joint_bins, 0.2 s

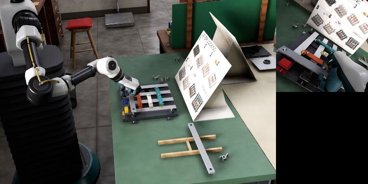R joints -12 59 121 37 -62 47, 420 -393 43, -1 13 -99, 97 -23 -4, 8, tips 17 31 107, 18 63 109, 7 45 63, -10 43 56, -22 41 51. Torso joints 327. Base. Camera 1 -1700 877, 28 81 -51, 93 -36 -5

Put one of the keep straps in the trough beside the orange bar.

129 127 128 128 127 127 0 128 128 128 128 128 128 128 128 128 128 128 128 128 128 128 128 128 128 128
